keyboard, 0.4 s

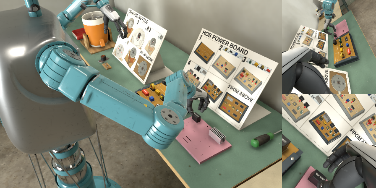R 174 743 862, 0 100 0, 88 0 48, 29, tips 15 25 124, 23 69 125, 7 69 126. L -174 546 1246, 0 100 0, -80 0 59, 96, tips 15 12 123, 21 -106 124, 4 -106 125. Base. Camera 808, -5 60 80, 100 8 0

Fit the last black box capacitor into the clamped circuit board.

R> a1 f15 w1 j1 x1
